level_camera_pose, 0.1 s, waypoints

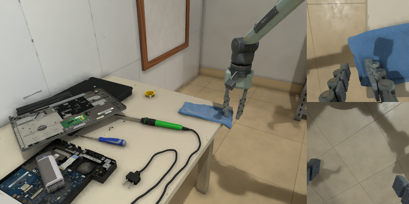R 687 277 830, 0 100 0, -99 0 -17, 116. L 261 445 662, -2 100 1, -91 -2 41, 30. Camera 465, -3 50 86, 100 5 0
R672569457500600500401500483116 L565611415498600501409498541030

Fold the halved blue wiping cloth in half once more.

L566612415480597509411478540030
